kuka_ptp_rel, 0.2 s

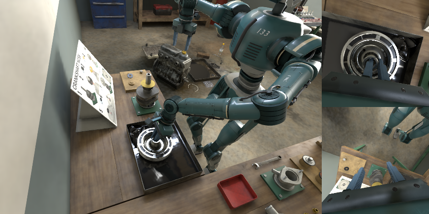R joints 103 57 -85 129 105 -98 37, 335 -202 307, 0 0 -100, -58 81 0, 64. L joints 84 29 -113 77 -105 54 58, 579 170 61, 29 0 -96, 1 -100 0, 14. Torso joints 452. Base. Camera 762 574 699, -30 -65 -70, -94 33 11

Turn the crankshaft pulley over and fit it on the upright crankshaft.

R: PTP_REL {A1 -0.02, A2 0.05, A3 -0.01, A4 -0.01, A5 -0.03, A6 0.02, A7 -0.07}
L: PTP_REL {A1 -0.36, A2 1.38, A3 -0.80, A4 2.78, A5 -13.49, A6 -4.71, A7 8.67}
L: GRIP(0.0)
